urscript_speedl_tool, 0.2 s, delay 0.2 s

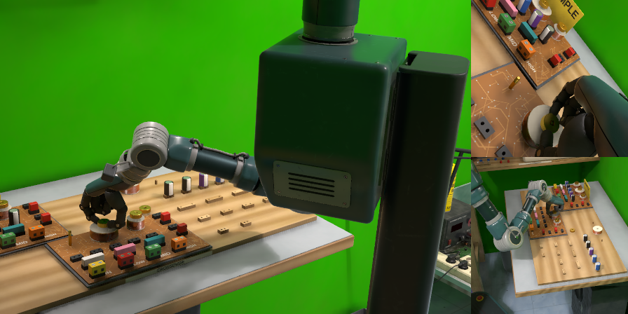R -240 664 1294, 0 100 0, -87 0 49, 11, tips 17 28 106, 18 64 108, 6 44 71, -10 40 63, -21 39 57. Base. Camera 705, 2 36 93, 100 -4 0

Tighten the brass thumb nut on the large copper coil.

speedl(in_tool([0.003, -0.002, -0.001, 0.01, -0.01, 0.81]), a=5)
rq_move(255)
set_thumb([0.000, 0.000, 0.000])
set_index([0.000, 0.000, 0.000])
set_middle([0.000, 0.000, -0.008])
set_ring([0.000, 0.000, -0.007])
set_little([-0.004, 0.000, -0.005])
set_base([0.000, 0.000, 0.00])
